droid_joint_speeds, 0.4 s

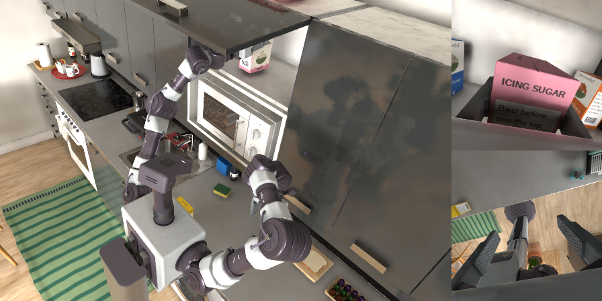R joints -12 146 61 117 -84 63 160, 328 -209 579, 0 0 -100, 0 -100 0, 104. L joints 145 25 -88 47 -50 -16 106, 689 257 1011, 99 0 14, 0 -100 0, 70. Torso joints 923. Camera -297 -600 1459, 55 55 -63, 75 -66 9

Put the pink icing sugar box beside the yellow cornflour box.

[0.01, 0.00, 0.01, 0.01, 0.00, 0.01, 0.02, 0.00, 0.11, 0.38, 0.29, 0.37, -0.22, 0.39, -0.03, 0.46, 0.000]
